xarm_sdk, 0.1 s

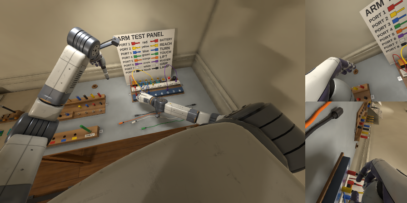R 581 -195 68, 83 -28 -48, 37 92 10, 11, tips 16 29 107, 17 65 109, 7 44 68, -10 42 59, -22 40 53. L 624 -13 356, 0 0 -100, -100 0 0, 96, tips 15 12 123, 21 -106 124, 4 -106 125, -13 -107 122, -28 -104 102. Base. Camera 111 -32 741, 48 -25 -84, -46 -89 0
right.set_servo_cartesian([580.8, -195.5, 67.9, 168.6, 60.4, 148.4])
right.set_gripper_position(93)
right.move_thumb(16.0, 28.9, 106.5)
right.move_index(17.5, 65.4, 108.5)
right.move_middle(6.6, 43.6, 67.6)
right.move_ring(-9.9, 41.8, 58.5)
right.move_little(-21.9, 40.2, 53.4)
left.set_servo_cartesian([624.4, -13.0, 356.1, -180.0, 0.0, -90.0])
left.set_gripper_position(850)
left.move_thumb(15.1, 12.0, 123.1)
left.move_index(21.1, -105.6, 124.2)
left.move_middle(4.0, -106.2, 125.3)
left.move_ring(-12.5, -106.9, 121.5)
left.move_little(-28.1, -104.4, 102.2)
base.move(0.0, 0.0, 0.0)

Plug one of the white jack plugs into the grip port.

right.set_servo_cartesian([562.0, -189.8, 89.1, 161.8, 51.3, 140.7])
right.set_gripper_position(95)
right.move_thumb(16.7, 28.7, 105.9)
right.move_index(17.3, 66.8, 108.4)
right.move_middle(6.6, 43.6, 73.6)
right.move_ring(-9.9, 41.8, 62.6)
right.move_little(-21.9, 40.2, 56.4)
left.set_servo_cartesian([624.9, -13.1, 355.6, -180.0, 0.0, -90.0])
base.move(0.0, 0.2, 0.0)
